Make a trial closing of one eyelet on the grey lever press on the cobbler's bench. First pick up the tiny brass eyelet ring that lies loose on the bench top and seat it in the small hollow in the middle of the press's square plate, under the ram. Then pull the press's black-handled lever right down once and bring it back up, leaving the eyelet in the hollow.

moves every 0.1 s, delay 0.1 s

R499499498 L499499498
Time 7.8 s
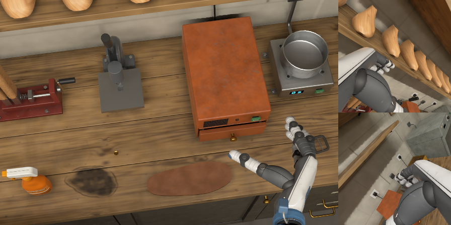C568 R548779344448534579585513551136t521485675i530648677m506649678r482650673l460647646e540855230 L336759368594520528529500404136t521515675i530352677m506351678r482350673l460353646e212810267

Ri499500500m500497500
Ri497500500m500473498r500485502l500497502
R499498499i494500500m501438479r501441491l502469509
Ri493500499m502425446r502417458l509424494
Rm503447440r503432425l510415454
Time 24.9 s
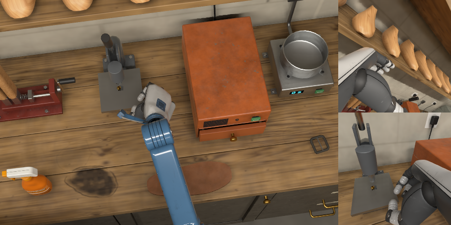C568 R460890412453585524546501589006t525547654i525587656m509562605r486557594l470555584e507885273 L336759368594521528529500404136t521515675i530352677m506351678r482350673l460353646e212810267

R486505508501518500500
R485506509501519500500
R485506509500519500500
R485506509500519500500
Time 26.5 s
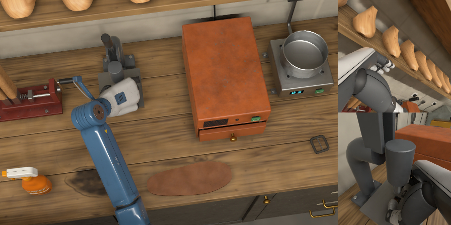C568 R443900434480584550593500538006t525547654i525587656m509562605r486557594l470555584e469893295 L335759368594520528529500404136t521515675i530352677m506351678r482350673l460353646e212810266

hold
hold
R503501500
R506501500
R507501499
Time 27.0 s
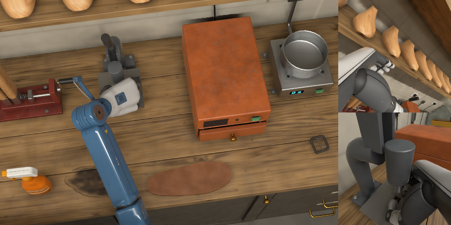C568 R443900434480584550593500538006t525547654i525587656m509562605r486557594l470555584e469893295 L335759368594520528529500404136t521515675i530352677m506351678r482350673l460353646e212810266

R506501499
R505501499
R505501500
R505500500
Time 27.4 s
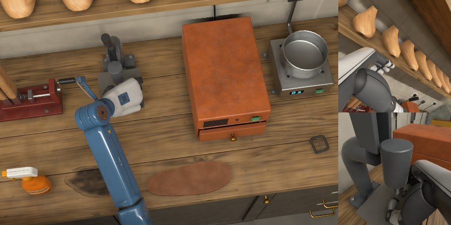C568 R446901434479584550593500538006t525547654i525587656m509562605r486557594l470555584e471893294 L335759368594520528529500404136t521515675i530352677m506351678r482350673l460353646e212810266

R504500500
R503499499
hold
R502499499
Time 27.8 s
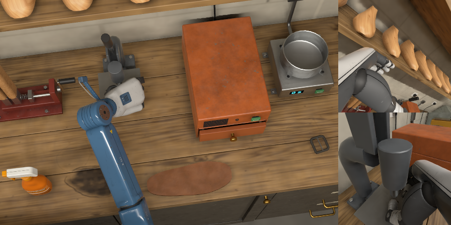C568 R447901434479584550593500538006t525547654i525587656m509562605r486557594l470555584e471893294 L335759368594520528529500404136t521515675i530352677m506351678r482350673l460353646e212810266

hold
hold
R500496498
R499494496
R502493490
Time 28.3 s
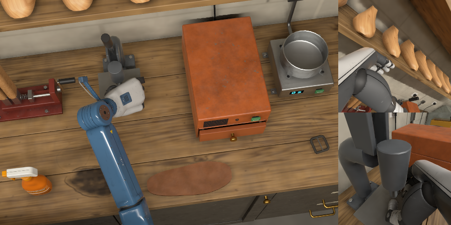C568 R447900434479584550593500538006t525547654i525587656m509562605r486557594l470555584e471893294 L335759368594520528529500404136t521515675i530352677m506351678r482350673l460353646e212810266

R507494483
R513492476500497500500e517502484
R515490473500494500500e526500481
R515489474499489500500
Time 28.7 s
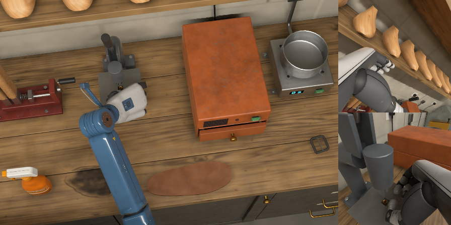C568 R451897425478584550591500541006t525547654i525587656m509562605r486557594l470555584e478894287 L335759368594520528528500404136t521515675i530352677m506351678r482350673l460353646e212810266

R512488478499485500500
R511487481499483500500
R510487482499483500500
R510486482499483500500
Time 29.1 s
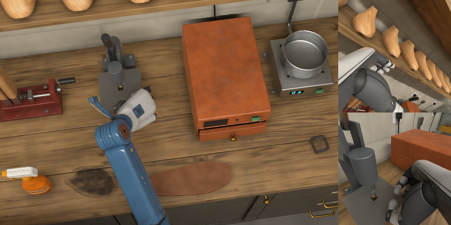C568 R455892416468585543580500560006t525547654i525587656m509562605r486557594l470555584e492891279 L335759368594520528529500404136t521515675i530352677m506351678r482350673l460353646e212810266

R509487483500484500500e538485487
R506491489500489500500
hold
R500499499
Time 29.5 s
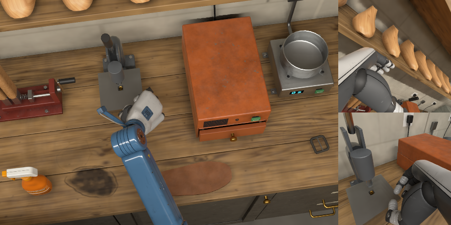C568 R457888411462585537570500572006t525547654i525587656m509562605r486557594l470555584e503887275 L336759368594520528529500404136t521515675i530352677m506351678r482350673l460353646e212810266

hold
hold
Rt500496506i499505507m499500506
Rt500479518i497525520m498506531
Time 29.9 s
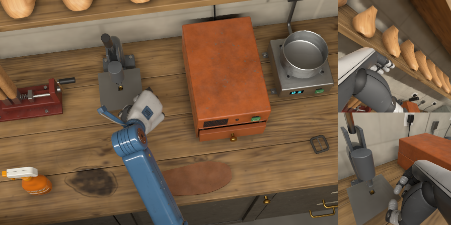C568 R457888411462585537570500572008t524546656i525588659m509561607r486557594l470555584e503887275 L336759368594520528529500404136t521515675i530352677m506351678r482350673l460353646e212810267

Rt500457522i504546521m497537560
Rt498451514i507546511m499571562
Rt498463502i505530500m499570536
Rt498482497i506512498m503548509
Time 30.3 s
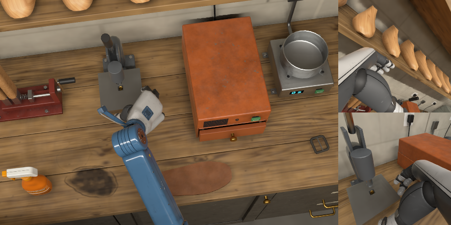C568 R457889411462585537570500572120t523493677i529643679m507627678r486557594l470555584e503887275 L336759368594520528529500404136t521515675i530352677m506351678r482350673l460353646e212810267

Rt499491498i504506499m502523500
Rt499496499m502510499
R501498499t499506501i501498500m501499499
R501488498503498499500t500511502i500494501m500493500
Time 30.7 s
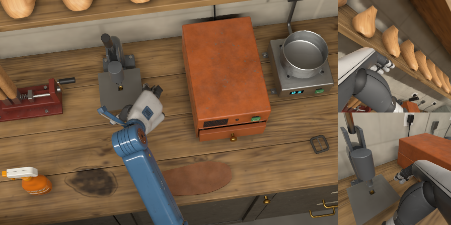C568 R457888411462585537570500572136t522486676i533646678m509648678r486557594l470555584e503887275 L336759368594520528529500404136t521515675i530352677m506351678r482350673l460353646e212810267

R502474498506495497500t500512501i500493500m500490500
R504460497509491495500t500511500i501495498m500490500
R505450496511489493500t500510500m500489500e528482503
R505445497512488493500t500510500i500495499m500490500e532478504
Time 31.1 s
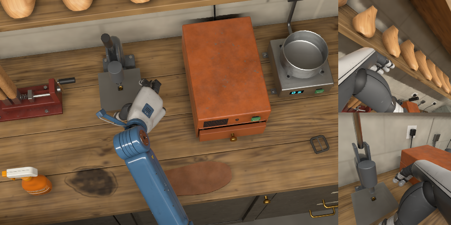C568 R458876411463583542563489577114t522501677i534635678m509636678r486557594l470555584e508884275 L336759368594520528529500404136t521515675i530352677m506351678r482350673l460353646e212810267

R504444499512487493500t500510500i500493500m500489500e531477505
R504445502512487493500t500510500i500490500m500490500e529476507
R503445505513487493500t500510500i500490500m500489500e527475509
R503445509512488494500t500509500i500490500m500489500e525474514
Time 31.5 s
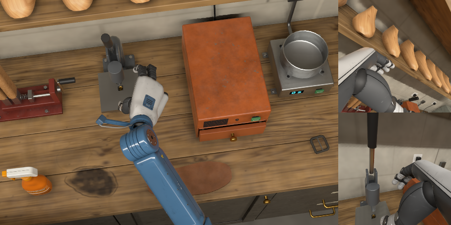C568 R460850413465579550543466584086t522515677i534624678m509620678r486557594l470555584e524872278 L336759368594520528529500404136t521515675i530352677m506351678r482350673l460353646e212810266

R503446513511489495500t500509500i500490500m500489500e523473518
R503447516511490495500t500509500i500489500m500490500e520472521
R502447519511490495500t500509500i500489500m500490500
R496449519511490495500t500509500i500489500m500495500
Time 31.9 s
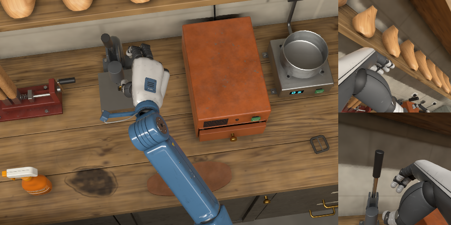C568 R460831419464575555528452583064t522525677i534612678m509608678r486557594l470555584e531862284 L336759368594520528529500404136t521515675i530352677m506351678r482350673l460353646e212810266

R489453517511490495500t500502500i500490500m500495500
R480462513508493497500t500503500i500495500m500496500
R475472509t500501500i500501500m500499500
R474481506t500509498i500498499m500497499r500500498l500501499
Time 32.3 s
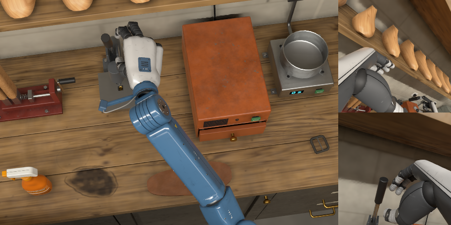C568 R453812427462571559515442580049t522531677i534602678m509601678r486557594l470555584e534852299 L336759368594521528529500404136t521515675i530352677m506351678r482350673l460353646e212810266

R477488503t500502500i500498500m500499500r501500500l500501500
R486493500t500505499i500497500m500497500r500500499l500500499
R495496499t500497501i500502501m500501501r500500501l500500501
R500499498i500500501m500501500
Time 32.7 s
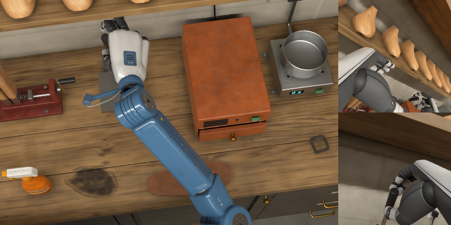C568 R447809428462571560515441579043t522536676i534600678m509599678r486557593l470556584e529853305 L336759368594520528529500404136t521515675i530352677m506351678r482350673l460353646e212810266

Rm500501500
Ri500499500
hold
Rt500504500i500495499m500498500
Rt500506500i500493500m500495500
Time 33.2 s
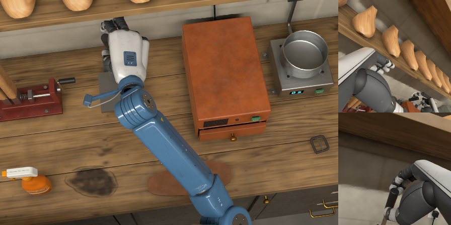C568 R447809428461570560515441579046t522533677i534600678m509600678r486557594l469556585e529853305 L336759368594521528529500404136t521515675i530352677m506351678r482350673l460353646e212810266

Rt500506500i500494500
Rt500505500i500495500m500495500
Rt500505500i500494500m500495500
Rt500505500i500494500m500495500
